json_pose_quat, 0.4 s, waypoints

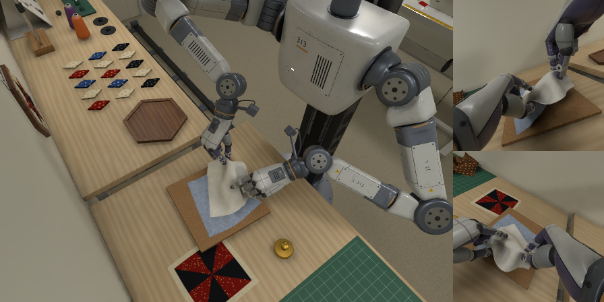R 441 -23 109, -8 30 -95, 99 -3 -10, 0, tips 15 37 125, 16 53 126, 6 45 63, -10 43 56, -22 42 51. L 437 66 67, 32 -45 -83, -90 11 -41, 10, tips 18 -39 124, 24 -85 129, 6 -44 74, -10 -40 66, -21 -39 60. Base. Camera 776 359 859, -39 -44 -81, -75 67 0
{"right": {"position": [0.441, -0.023, 0.109], "rotation": [0.139, -0.713, -0.683, -0.075], "gripper": 0.000, "thumb": [0.015, 0.037, 0.125], "index": [0.016, 0.053, 0.126], "middle": [0.006, 0.045, 0.063], "ring": [-0.010, 0.043, 0.056], "little": [-0.022, 0.042, 0.051]}, "left": {"position": [0.437, 0.066, 0.067], "rotation": [0.017, 0.601, -0.745, 0.290], "gripper": 0.010, "thumb": [0.018, -0.039, 0.124], "index": [0.024, -0.085, 0.129], "middle": [0.006, -0.044, 0.074], "ring": [-0.010, -0.040, 0.066], "little": [-0.021, -0.039, 0.060]}, "base": [0.000, 0.000, 0.000]}

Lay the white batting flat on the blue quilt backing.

{"right": {"thumb": [0.017, 0.055, 0.119], "index": [0.020, 0.035, 0.119], "little": [-0.021, 0.042, 0.051]}, "left": {"rotation": [0.017, 0.601, -0.745, 0.289], "gripper": 0.005, "index": [0.023, -0.073, 0.129], "little": [-0.021, -0.040, 0.060]}}
